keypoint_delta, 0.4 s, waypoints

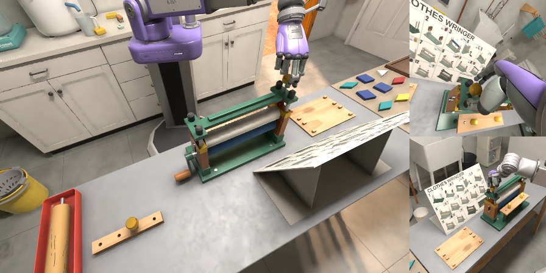R 221 311 476, -1 100 0, 0 0 -100, 46, tips 15 17 122, 24 78 123, 6 78 123, -9 31 79, -19 32 71. Base. Camera 586, -6 76 65, 100 7 0

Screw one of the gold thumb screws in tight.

R499499499464500494539501506t501501500i500499500m501499500r500500499l500500500 B500499500
